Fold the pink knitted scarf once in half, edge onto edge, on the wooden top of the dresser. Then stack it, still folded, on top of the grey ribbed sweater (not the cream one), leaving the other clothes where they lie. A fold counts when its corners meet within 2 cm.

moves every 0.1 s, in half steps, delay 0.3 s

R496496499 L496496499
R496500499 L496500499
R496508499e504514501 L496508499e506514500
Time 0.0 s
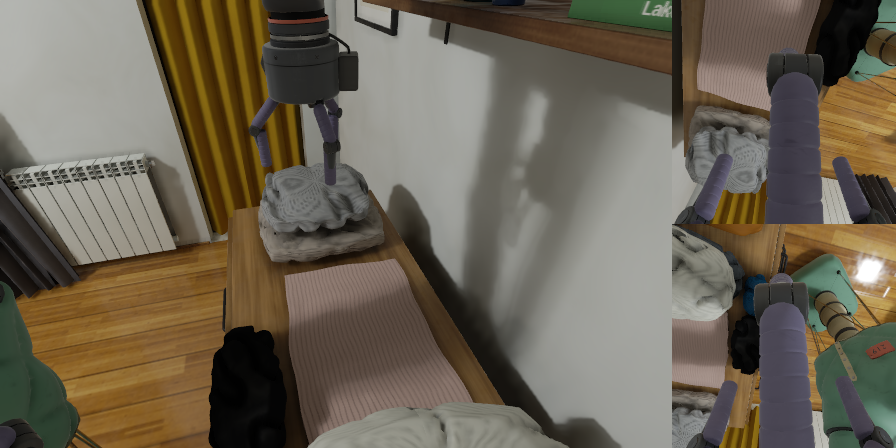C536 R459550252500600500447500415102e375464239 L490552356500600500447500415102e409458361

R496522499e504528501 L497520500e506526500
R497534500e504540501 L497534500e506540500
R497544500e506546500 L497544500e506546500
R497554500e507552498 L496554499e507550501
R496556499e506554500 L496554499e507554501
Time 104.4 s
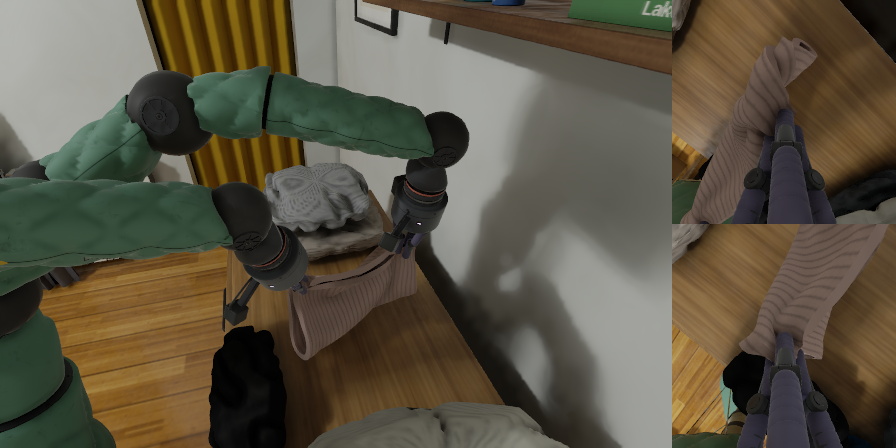C536 R481608358517588544598489485008e398533286 L529607378491597522599512488007e447534358

hold
hold
L496494499
hold
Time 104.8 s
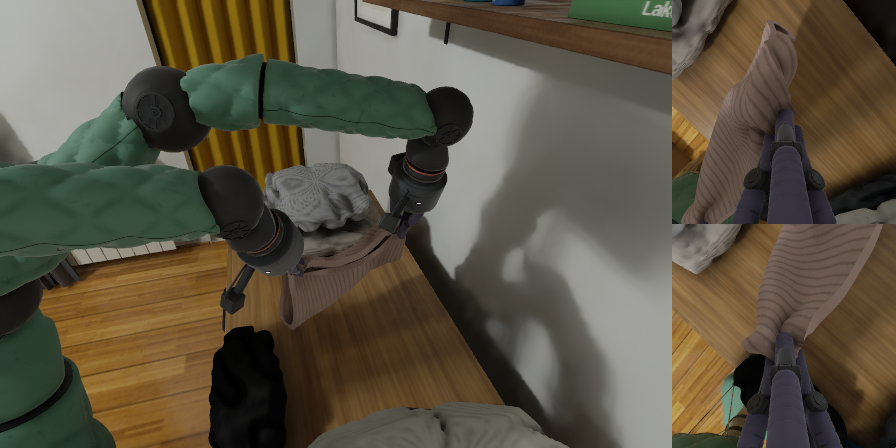C536 R480601359517585550599488488008e396530284 L527600381487596526599515493007e447533358

hold
hold
hold
hold
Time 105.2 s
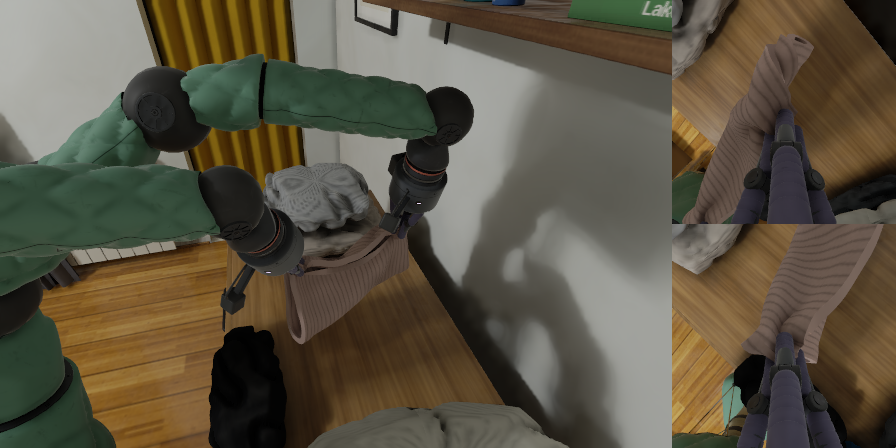C536 R481601359517585550599488488008e396530284 L527600381487596526599515493007e447533358

hold
hold
hold
hold
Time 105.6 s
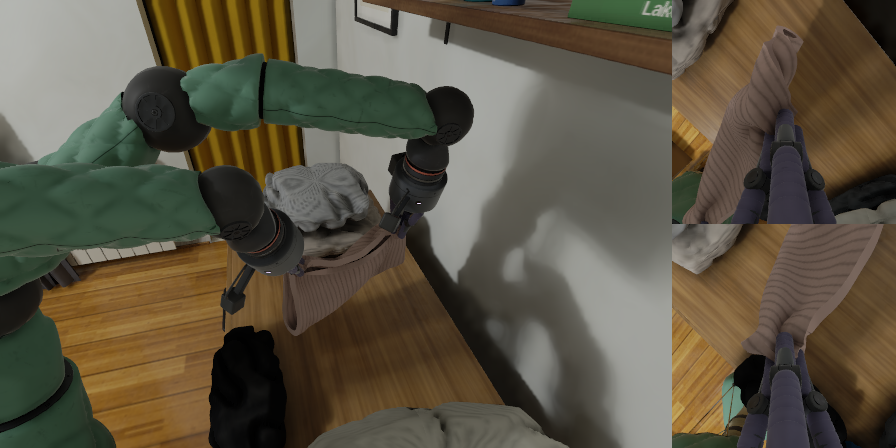C536 R481601359517585550599488488008e396530284 L527600381487596526599515493007e447533358

hold
hold
hold
hold
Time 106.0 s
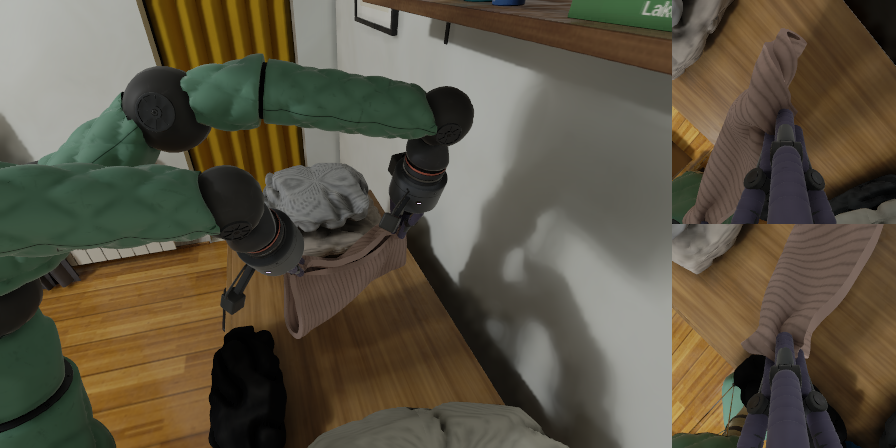C536 R481601359517585550599488488008e396530284 L527600381487596526599515493007e447533358

hold
hold
hold
hold
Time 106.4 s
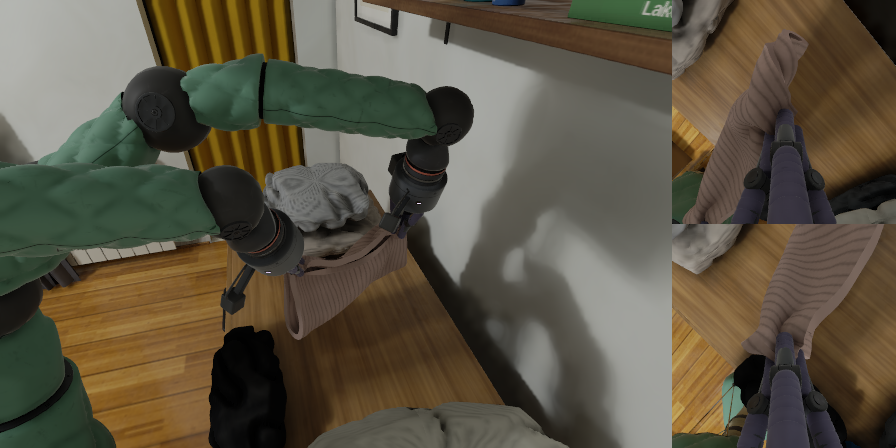C536 R481601359517585550599488488008e396530284 L527600381487596526599515493007e447533358

hold
hold
hold
hold
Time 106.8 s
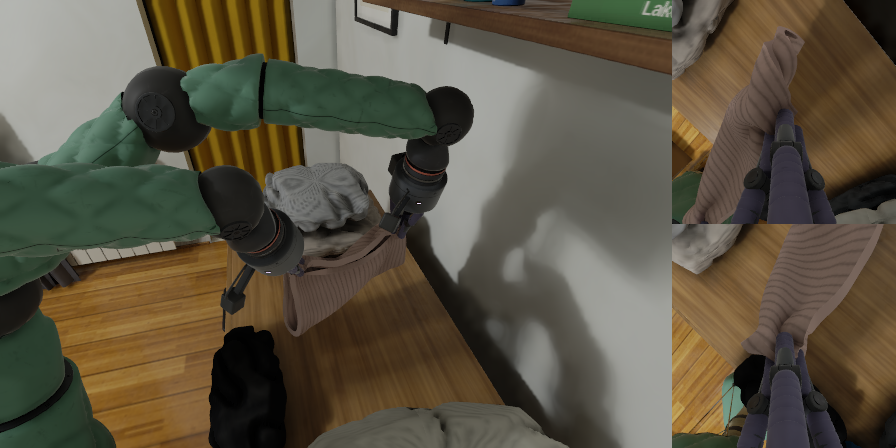C536 R481601359517585550599488488008e396530284 L527600381487596526599515493007e447533358

hold
hold
hold
hold
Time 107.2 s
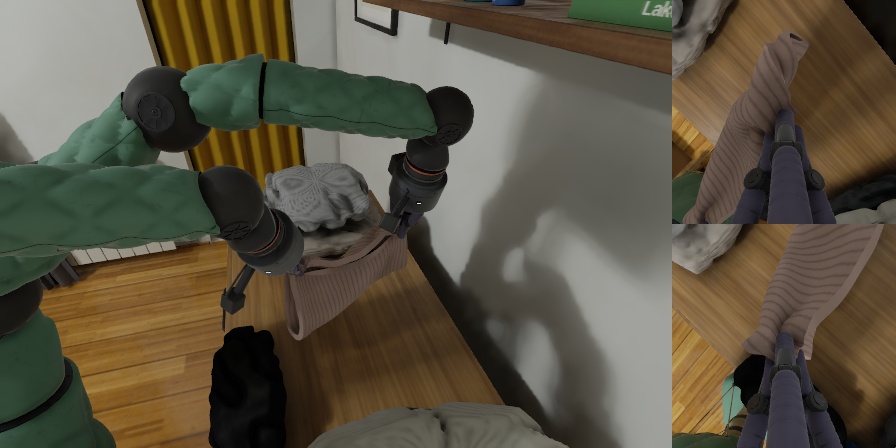C536 R481601359517585550599488488008e396530284 L527600381487596526599515493007e447533358

hold
R492498520506502500500 L492496517499500499500
R489500542510502501500 L490500537494502497500
R482504570516504501500 L486502563491506495500
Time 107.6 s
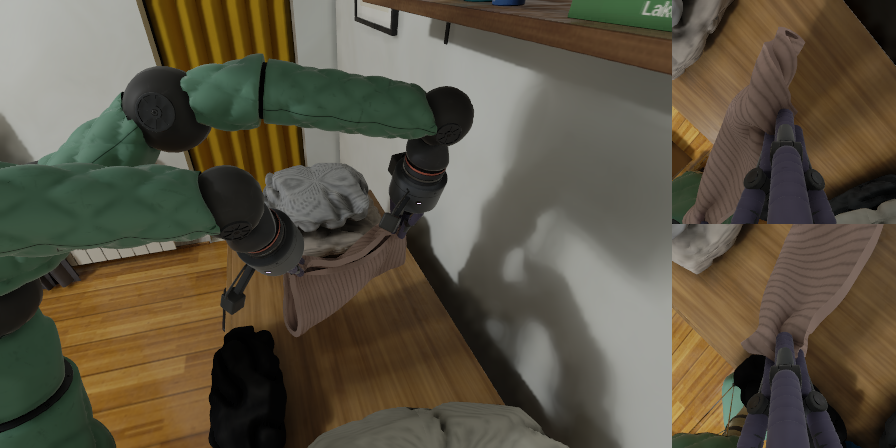C536 R481601359517585550599488488008e396530284 L527600381487596526599515493007e447533358

R480506585520504502500 L484506577487508494500
R479512589521506503500 L484512577485508492500
R481520580517506505500 L488522567484508494500
R490538550506506505500 L495540538487508494500
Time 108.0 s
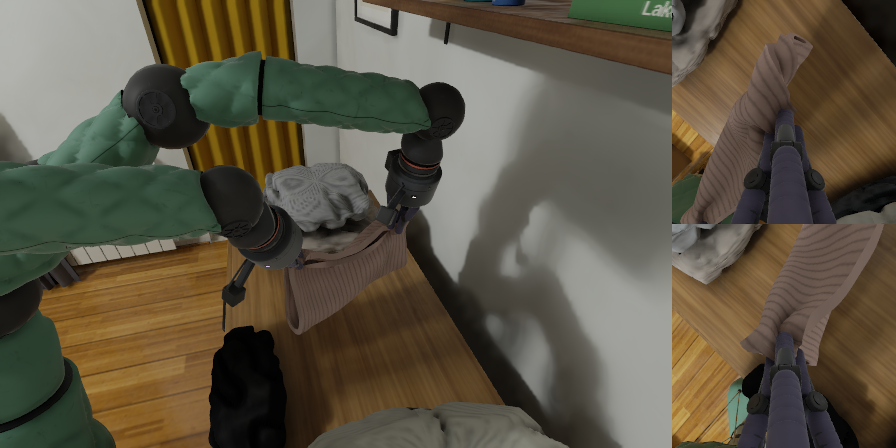C536 R479601365517583554598489487008e396532287 L526600387489597524599514491007e446533361

R497554519496506504500 L503554508488508495500
R504562487487506505500 L507562477490506496500
R507560469483506504500 L511560461491506495500
R510558453482506502500 L512558446493504496500
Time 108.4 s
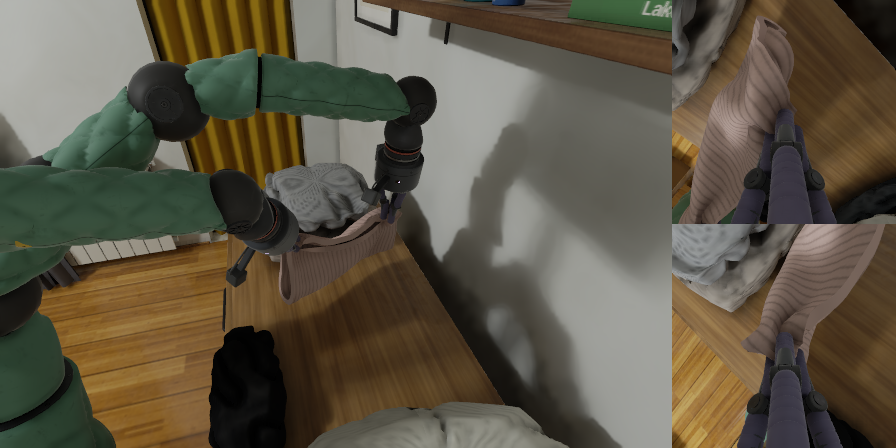C536 R477605380517578561598493482008e397536293 L525605399494599515598508485007e444534368

R511558443479504502500 L513558439494502497500
R510560436479504502500 L515558433494502497500
R511558434479502502500 L514560431494502497500
R511556437479502502500 L515556433494502497500
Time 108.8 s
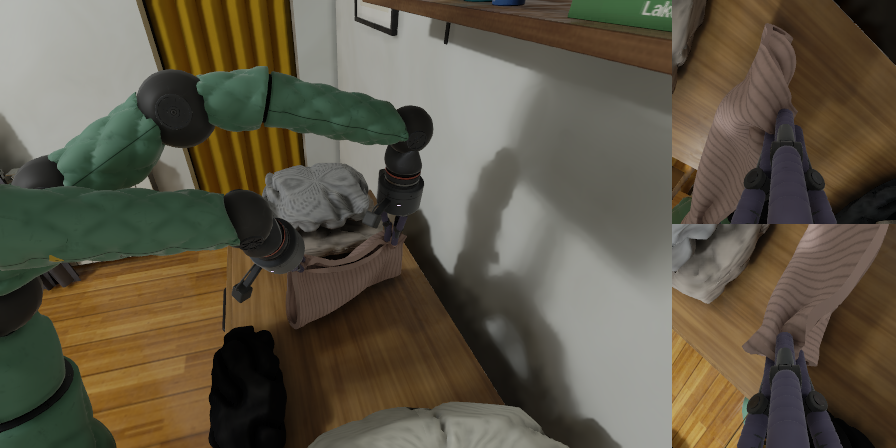C536 R479617376517583553598494479008e399541295 L527617394497600509598505481007e445536368

R511554437479502502500 L512554436
R510554441482502502500 L514554440494502497500
R510554444483502501500 L513552441494500497500
R510552444485502502500 L513552444494500497500
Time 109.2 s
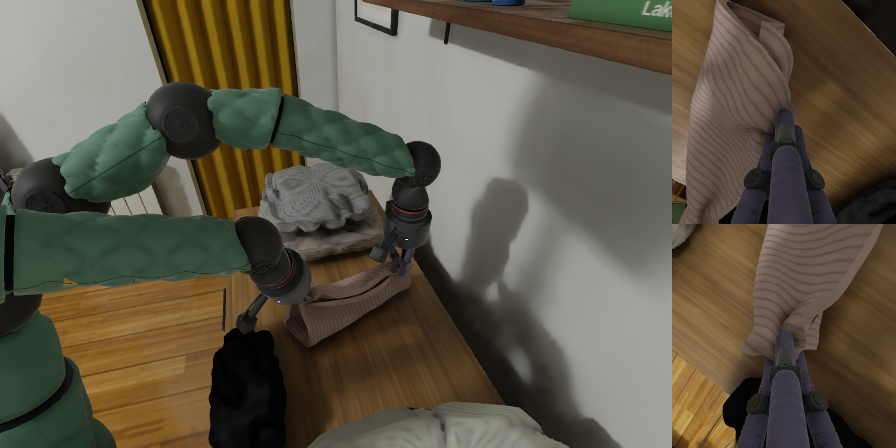C536 R481628364516590542597493479008e402544293 L530628382498600506598504480007e448540365

R510548447485502502500 L512550446494500497500
R509546449485500502500 L510546450
R508544453486500501500 L509544454497500497500
R507536460489500501500 L509536460
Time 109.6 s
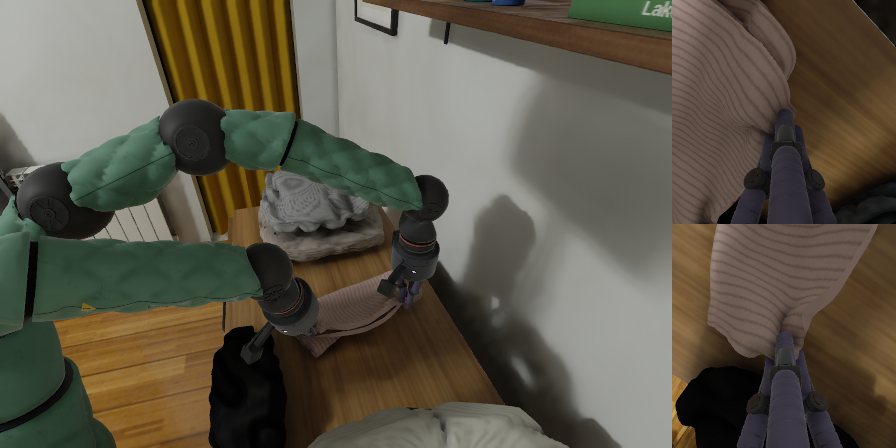C536 R484639354515594532597492478008e405549291 L533639371498600503598502480007e452544362

R504530466492502500500 L507532466
R503526470492502500500 L506524473
R503522476 L503522476499502499500
R501514484494500500500 L501514484
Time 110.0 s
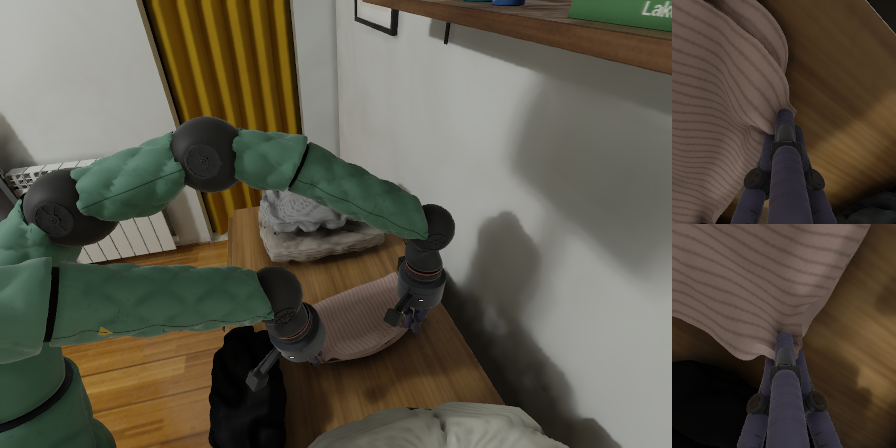C536 R486647346514596524597491479008e408553290 L535647363499600501598501480007e456549359

hold
hold
hold
hold
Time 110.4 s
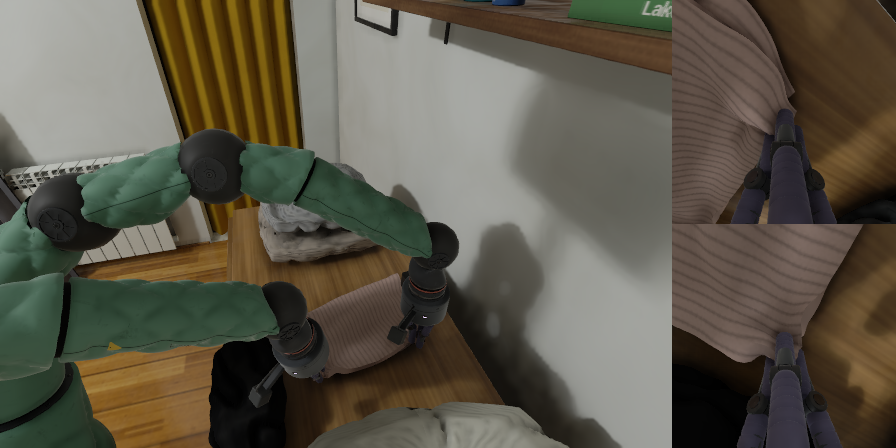C536 R487652341514597520597491479008e409556289 L537652358500600500598500479007e457552357

R496498499500500500510 L499496499500500500506
R496496499500500500505
hold
L496494499
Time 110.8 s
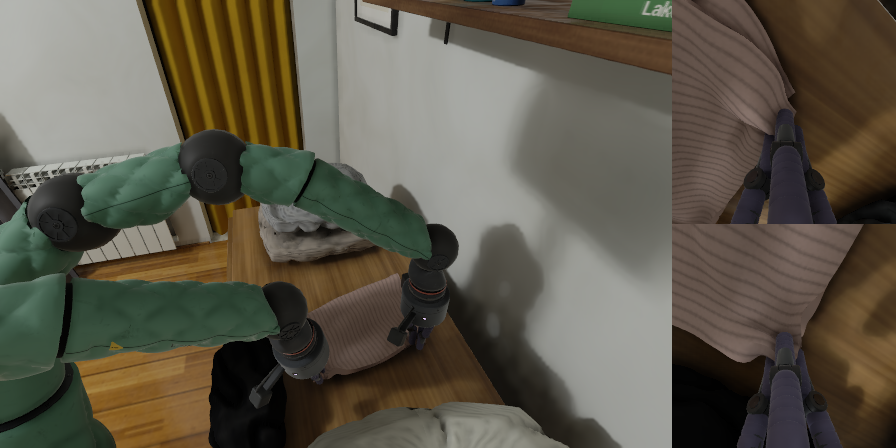C536 R487652341514597519597490479008e409556289 L537653358500600500598500479007e457552357

hold
hold
L497496500
R499498499
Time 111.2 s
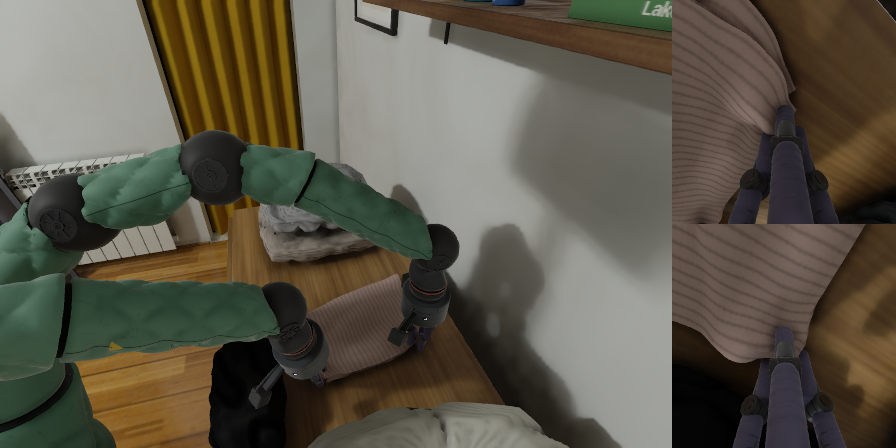C536 R487652341514597519597491479018e409556289 L537652358500600500598500479013e457552357

hold
hold
hold
R496496499500500500493 L496496499500500500493
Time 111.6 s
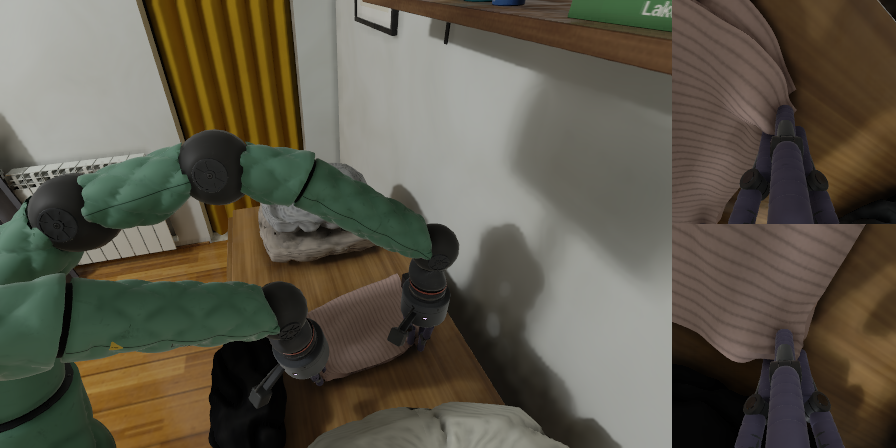C536 R487652341514597519597491479013e409556289 L537652358500600500598500479013e457552357

R496496499500500500493 L496496499500500500493
R496496499500500500495 L497496500500500500493
hold
hold
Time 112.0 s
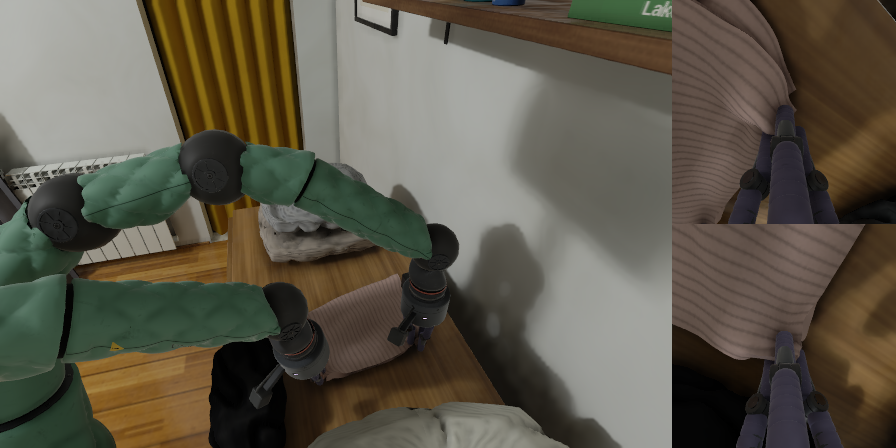C536 R487652341514597519597491479009e409556289 L537652358500600500598500479013e457552357

hold
hold
hold
hold
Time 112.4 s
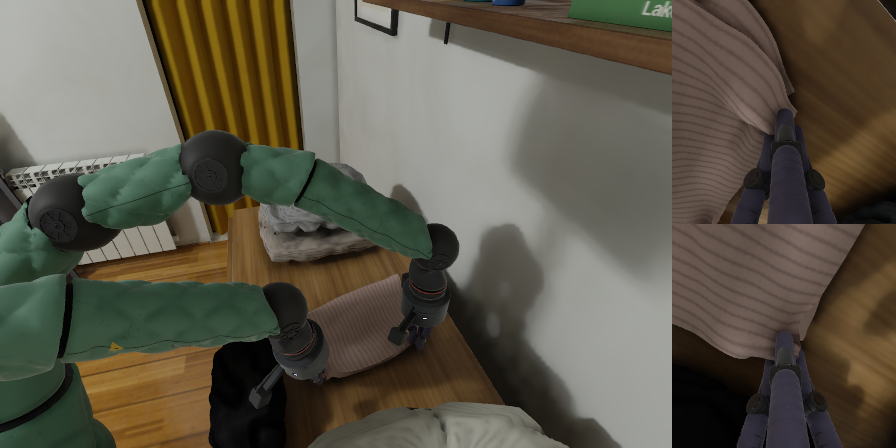C536 R487652341513597519597491479009e409556289 L537652358500600500598500479007e457552357

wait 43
R496482507 L493480505
R492466515 L491466513
R491454524501500499500 L488452522
R489452530 L486450530
R486454539503500500500 L485452540
R484456548506500500500 L484456548
R484462545506498500500 L484464545
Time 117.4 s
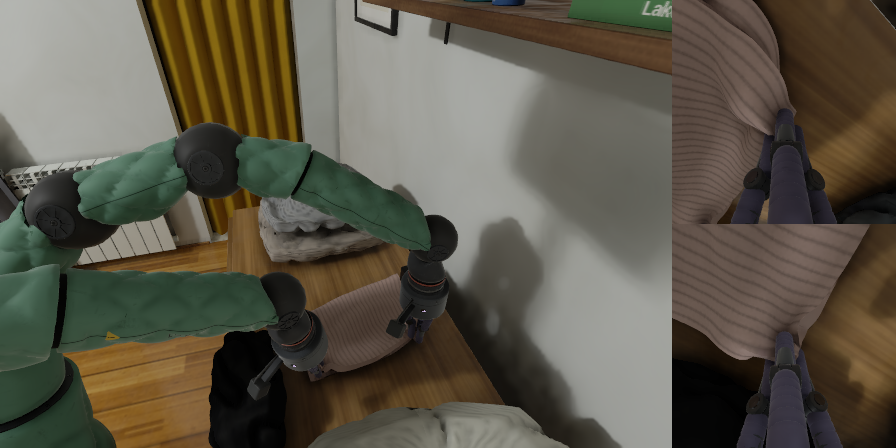C536 R486648343514597519597491479009e408554290 L536648360500600500598500479007e456549358

R486470536506498500500 L486470536
R490482520 L488482522
hold
L496494502
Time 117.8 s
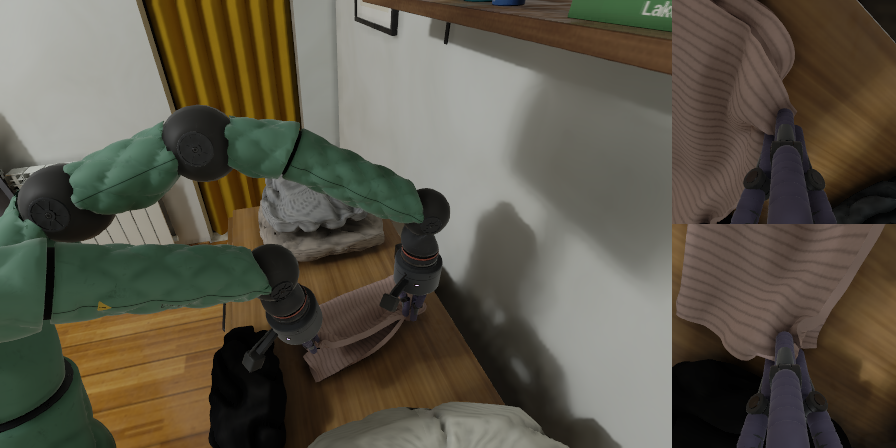C536 R484641351514597522597491478009e405552293 L534641368500600500598500479007e453545361

hold
hold
hold
hold
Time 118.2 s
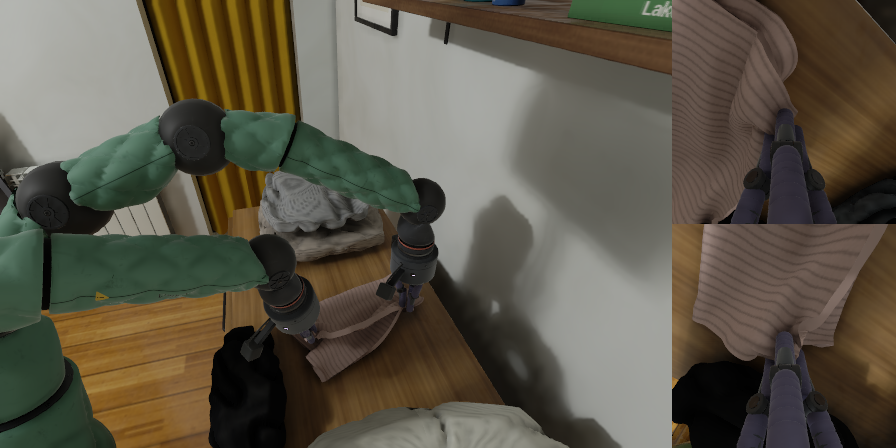C536 R483639354514596523597491479009e405551294 L533639371500600500598500479007e452544362

R512502492500500497500 L498498496
R529508489497502494500 L501500493
R547516484497502492500 L502502489
R553520486497502489500 L502504489
R551526498499502486500 L501506490
R542528511501502484500 L500506492
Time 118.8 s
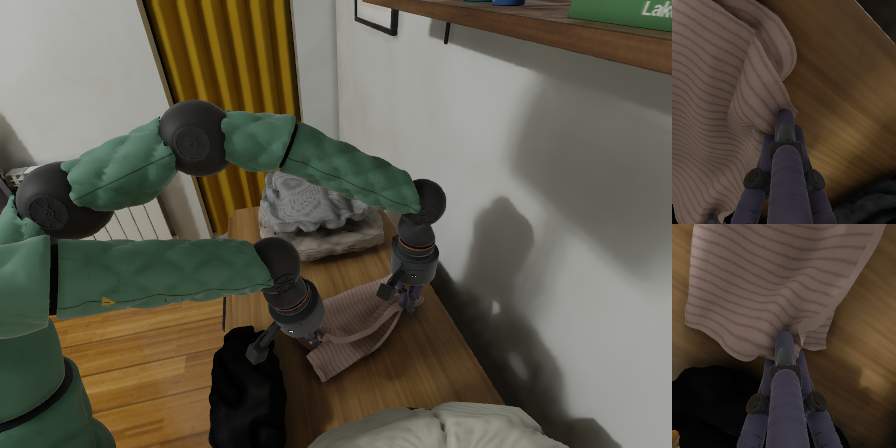C536 R487640352515596522597489478009e406553294 L533639370500600500598500479007e452544362

R534532522501502484500 L501506493
R528530528502500486500 L500506494
R518530525502500489500 L500504494
R512526519502500491500 L498502496
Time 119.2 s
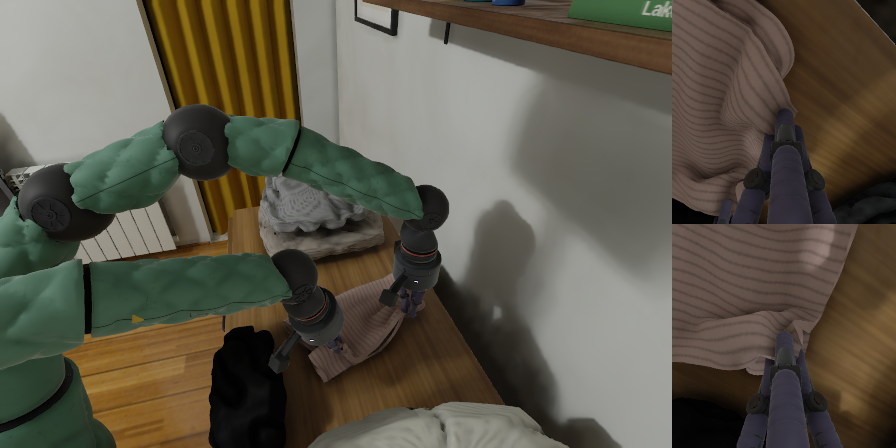C536 R496646353523595521596482477009e409562296 L534641369500600500598500479007e453545361

R505524513 L498498496
R500524508
R497524506
R493524505501500499500 L497496497
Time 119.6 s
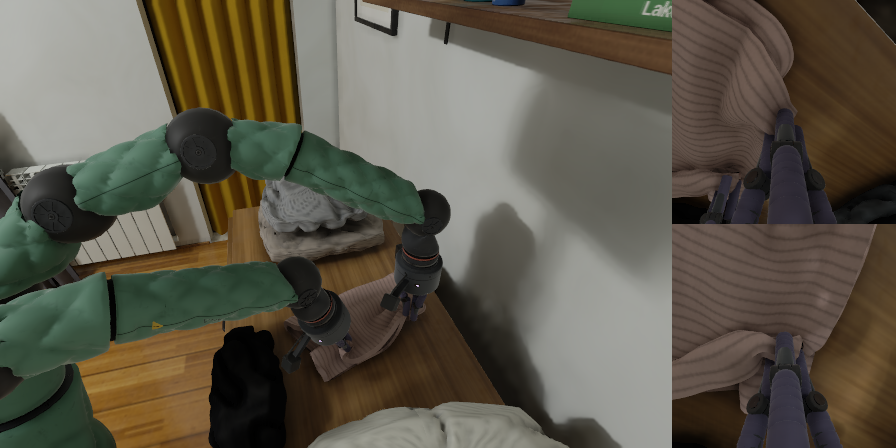C536 R500652357529593522594476477008e410571299 L534643368500600500598500479007e453546361

R493518502
hold
hold
hold
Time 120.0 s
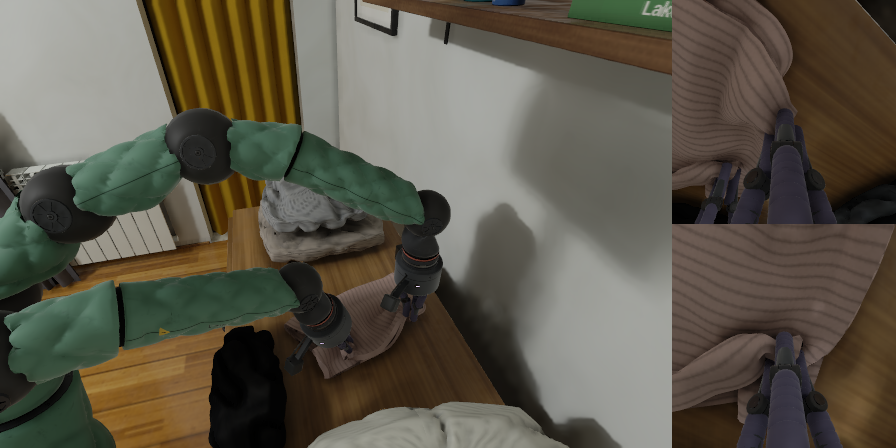C536 R501655358530593523594476477008e410576300 L534642367500600500598500479007e454546361

hold
hold
L499498501
hold
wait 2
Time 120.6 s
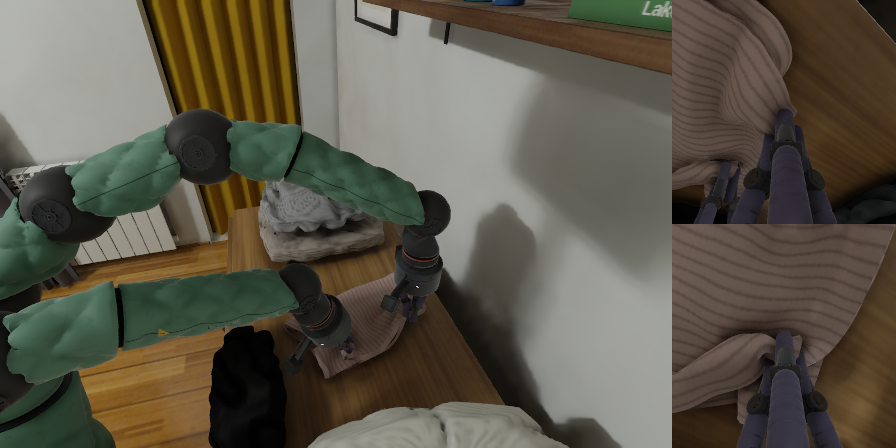C536 R501655358530593523594475477008e410575300 L534643367500600500598500479007e454547361

R488498495500500503500
R482480490502498504500 L499494499
R478462485505498507500 L499492499
R475444483506498508500 L497490500
R475430480510498509500 L496488499
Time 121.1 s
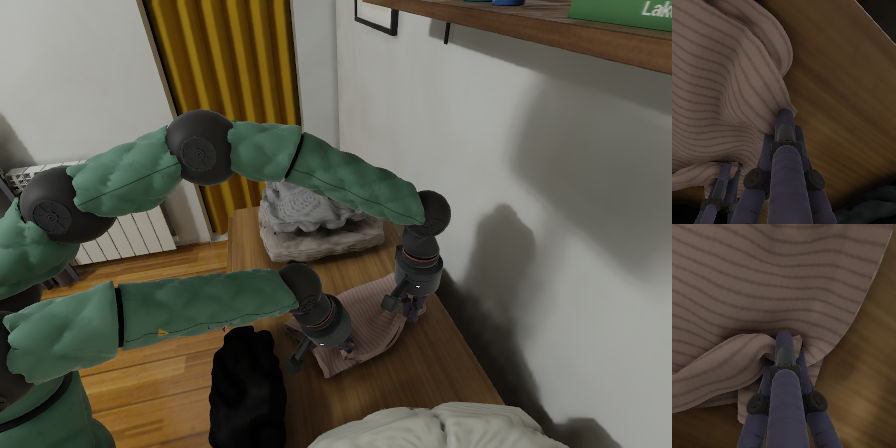C536 R501655358530593523594476476008e410575300 L535643368500600500598500479007e454547361

R473426479513496509500 L494490500
R471424479516496509500 L497490500
R471422479518496510500 L497490500
R469422480518496513500 L497490500
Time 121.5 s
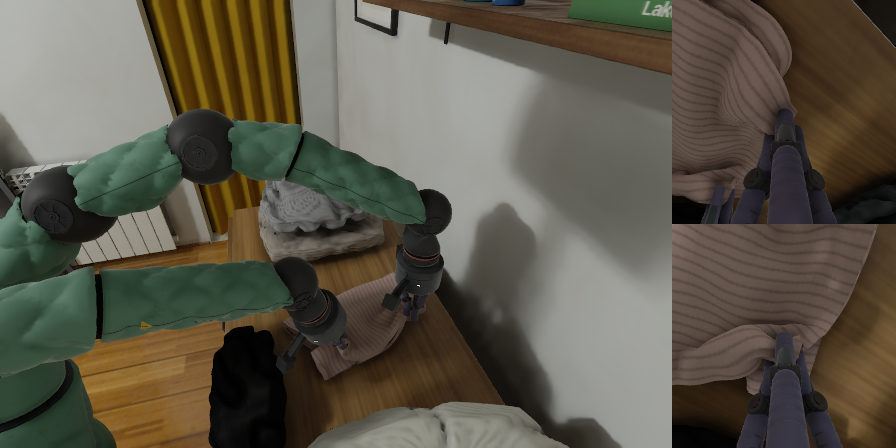C536 R497647356525593527595481477008e409564296 L535642368500600500598500479007e454547361

R471424482516496512500 L496490502
R477436484515496511500
R481450488512496508500 L496492502
R487470494507498504500 L497494500
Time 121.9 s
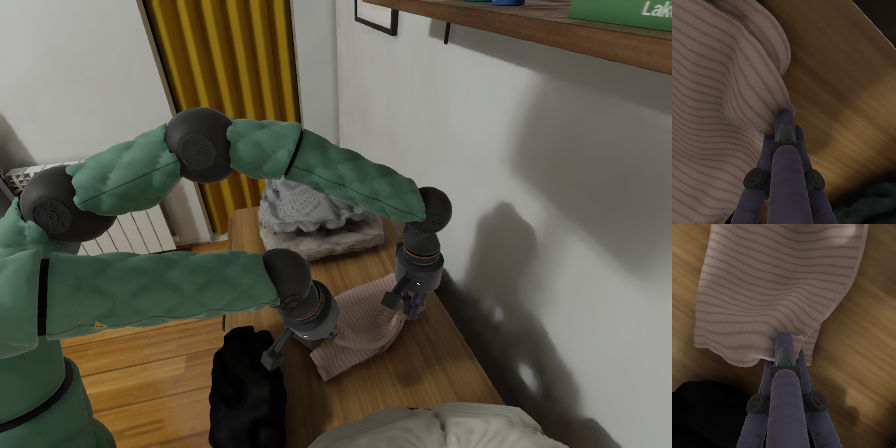C536 R492634352519591537597489477008e407551288 L535641368500600500598500479007e453546361

hold
hold
hold
hold
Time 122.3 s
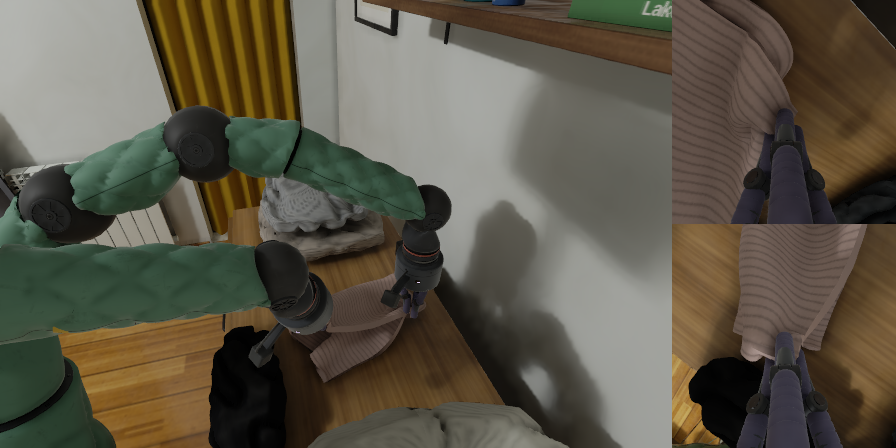C536 R489625350514589544598496479008e406545284 L535640368500600500598500479007e453546361

hold
hold
L496494499
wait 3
L499496499500500500510
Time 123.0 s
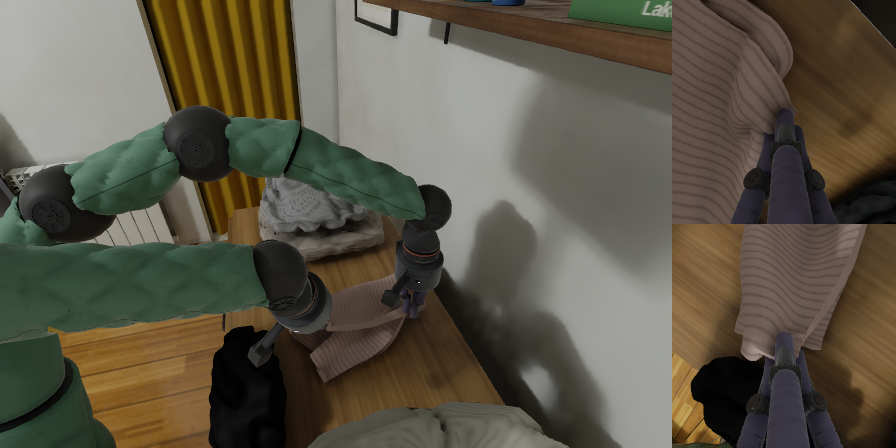C536 R489624350514589544598496479008e406545284 L535640368500600500598500479007e453546361

hold
hold
L496496499
L496496499500500500491
L496496499500500500491
